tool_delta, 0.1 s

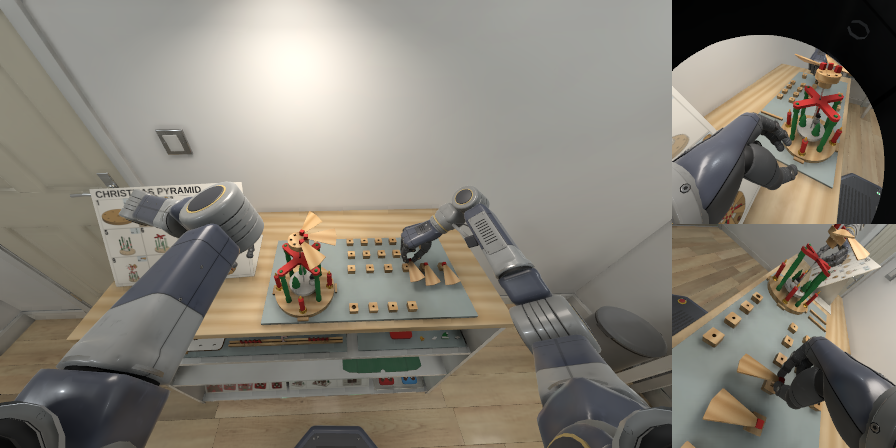R 230 550 443, 0 100 0, -100 0 -4, 0, tips 15 36 123, 17 56 124, 6 45 63, -10 43 56, -22 42 51. L -252 465 380, 44 79 -43, -70 0 -71, 28, tips 15 -25 125, 24 -69 125, 7 -68 126, -10 -40 66, -22 -39 60. Base. Camera 617, 0 67 74, 100 0 0

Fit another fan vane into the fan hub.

R500501486t502513495i502486494m500500500r500500500l500500500 L500500500500500500501t500500500r500500500l500500499 B500500500
